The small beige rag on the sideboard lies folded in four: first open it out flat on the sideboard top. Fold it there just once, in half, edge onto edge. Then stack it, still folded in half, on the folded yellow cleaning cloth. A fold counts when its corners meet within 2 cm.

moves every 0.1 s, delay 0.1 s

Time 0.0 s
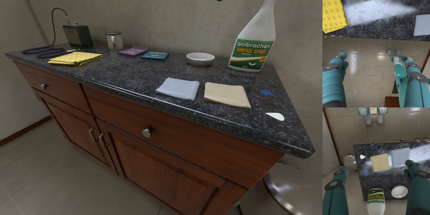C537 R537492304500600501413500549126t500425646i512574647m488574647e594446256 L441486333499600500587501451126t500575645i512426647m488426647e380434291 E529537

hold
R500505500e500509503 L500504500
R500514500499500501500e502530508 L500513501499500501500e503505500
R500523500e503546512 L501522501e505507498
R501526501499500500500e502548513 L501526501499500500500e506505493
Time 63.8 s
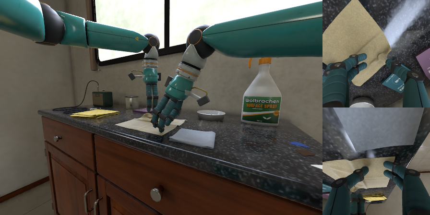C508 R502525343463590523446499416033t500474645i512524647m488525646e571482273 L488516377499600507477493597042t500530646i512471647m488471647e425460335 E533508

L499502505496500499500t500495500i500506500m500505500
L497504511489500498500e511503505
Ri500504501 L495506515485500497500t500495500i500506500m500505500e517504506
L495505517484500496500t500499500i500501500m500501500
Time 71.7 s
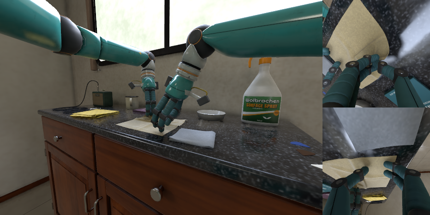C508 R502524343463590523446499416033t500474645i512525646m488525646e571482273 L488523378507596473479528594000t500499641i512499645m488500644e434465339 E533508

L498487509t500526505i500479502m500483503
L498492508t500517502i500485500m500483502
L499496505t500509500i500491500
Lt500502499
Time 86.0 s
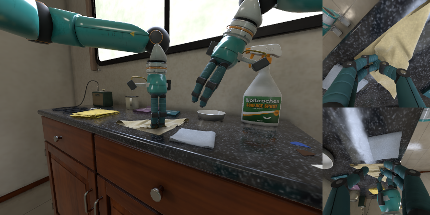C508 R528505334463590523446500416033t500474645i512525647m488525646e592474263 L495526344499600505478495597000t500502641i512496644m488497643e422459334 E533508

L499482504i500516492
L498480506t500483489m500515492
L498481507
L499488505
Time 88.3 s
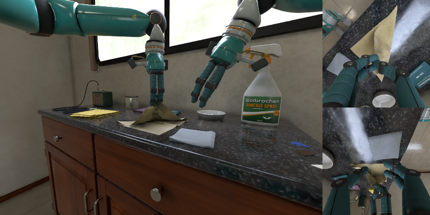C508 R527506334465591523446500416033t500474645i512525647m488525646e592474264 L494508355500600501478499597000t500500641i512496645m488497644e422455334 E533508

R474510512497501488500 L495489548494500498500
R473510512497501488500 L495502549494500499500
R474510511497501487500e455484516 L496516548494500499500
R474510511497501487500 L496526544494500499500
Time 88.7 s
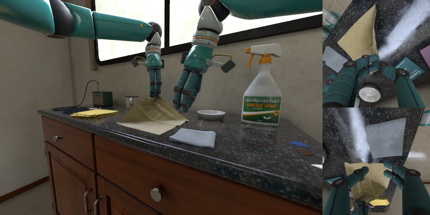C508 R516510339481596519445506416033t500474645i512525647m488525646e577469271 L492505376502600490478510597000t500500641i512496645m488497644e430455336 E533508

R473509511498501488500 L496532537494500499500
R473510511498501488500 L497533530495500498500
R476509511498501489500 L498526519496500499500
R478508510498501490500 L498519511497500499500
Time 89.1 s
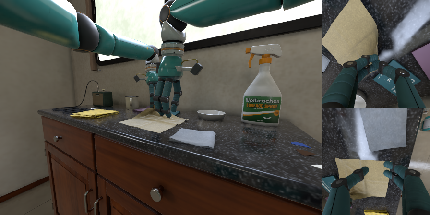C508 R505514344500599515446512417033t500474645i512525647m488525646e554465276 L491518391505598481478520596000t500500641i512496645m488497644e445463340 E533508

R484511507499501492500 L499513506498500500500
R492518503500500496500 L500508502
R499521501 L501504500
R501518500
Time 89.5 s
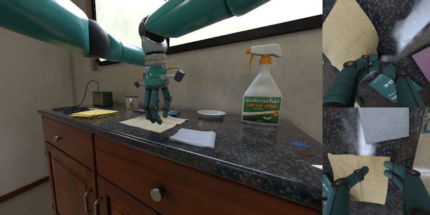C508 R500521346509599512447515417033t500474645i512525647m488525646e534466275 L490523393505597478478523595000t500500641i512496645m488497644e452467340 E533508

R500512500 L500501500
R500507500 L499502500
R500504498 L500502500
R501503494 L501503498
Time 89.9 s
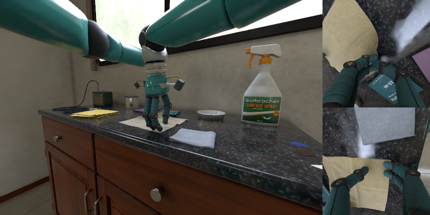C508 R500525346509599513447516417032t500474645i512524646m488524646e535469275 L490524393505597478478522595000t500500641i512496645m488497644e451467340 E533508

R502503489m500501501 L501504497
R503502487m500502501 L501503497
R503502486i500504501 L501503496
R503502486m500504501 L501503496
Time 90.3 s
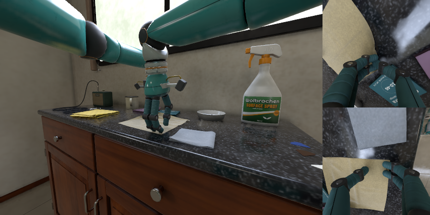C508 R500525341508599513447516417031t500474645i512522646m488522646e542470276 L491525391505597478478522595000t500500641i512496645m488497644e450468340 E533508

R502502489i500505501e514498500 L500502498
R501502494i500505502m500504502 L500501499
R501502498m500505502 L500501500501500500500t500486492i500514493m500513494
Ri500505502 L500500500503500500500t500496498i500506497m500505498
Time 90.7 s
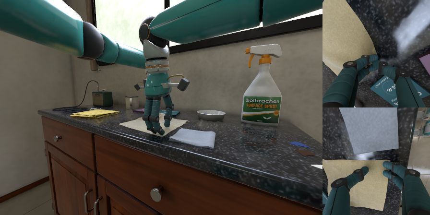C508 R501525338508599514447516417031t500474645i512523646m488523646e548469277 L491526390505597478478522595000t500500641i512496645m488497644e448468340 E533508

Rm500505502 L500500500505500501500t500510504i500494501m500493502
Ri500505501 L500500499506500501500t500514505i500491502m500490503
Ri500505501m500505501 L500499499507500502500t500519505i500487502m500485503
Ri500505501m500506501 L500499500508500502500t500514502i500491501
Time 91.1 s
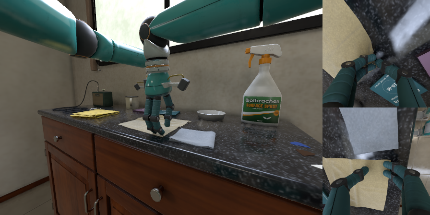C508 R501525338508599513447516417032t500474645i512524647m488523647e548469277 L491526390503599486478514596002t500510645i512490646m488490646e443467340 E533508

Ri500505501 L501498500508500502500i500493500m500493500
L500498499508500502500i500496500
L501494498507500501500t500503500i500495500m500496500
L501487498t500502500m500497500
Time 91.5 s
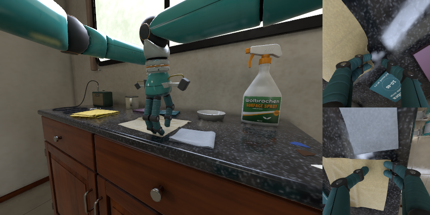C508 R501525338508599513447516417033t500474645i512525646m488524647e548469277 L491525390500600498478502598022t500521645i512482647m488481647e438465339 E533508

L501480497t500503500i500496500m500497500
L501476495i500498500
L501480495t500501500
L501490498
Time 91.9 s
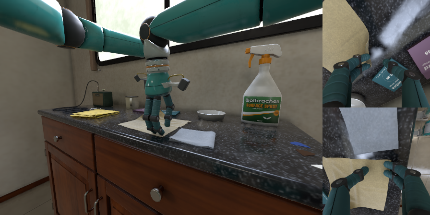C508 R501525338508599513447516417033t500474645i512525647m488525647e548469277 L491516388500600500478500598028t500524646i512478647m488478647e436461338 E533508

L500498500
hold
hold
hold
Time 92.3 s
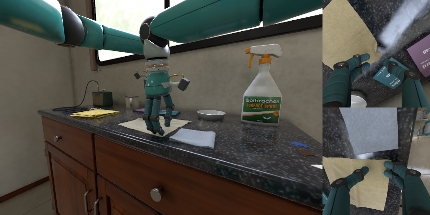C508 R501525338508599513447516417034t500474645i512525647m488525647e548469277 L491515388500600500478500598028t500524646i512478647m488478647e436460338 E533508

hold
hold
L500505495507501502500t500498500i500501500m500501500
Ri500503501 L500509490514503503500t500492498i500506499m500506499
L499510488517504503500t500497500i500503500m500503500
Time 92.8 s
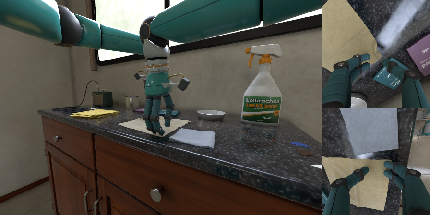C508 R501525338508599513447515417034t500474645i512525647m488525647e548469277 L491516387498600507479493598027t500522645i512478647m488478647e434460338 E533508

L499510488516504503500t500492497i500506498m500506498
L500510488516503503500t500484494i500513496m500513496
L500510490515503503500t500498500i500502500m500502500
L500512495509502502500t500507503i500496502m500496502
